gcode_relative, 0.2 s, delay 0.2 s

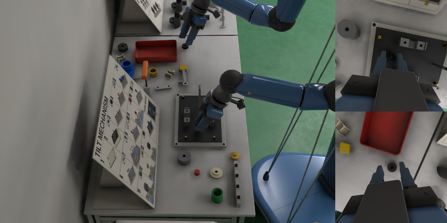R 374 -548 43, 42 4 -91, 8 -100 0, 42. L 523 -102 48, 38 -18 -91, -42 -91 0, 27. Base. Camera 999 860 1286, -24 -63 -74, -92 39 -4

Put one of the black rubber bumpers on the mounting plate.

T2 G91 G1 X0.3 Y-0.1 Z-3.8 A0.0 B0.0 C0.0 S16.5
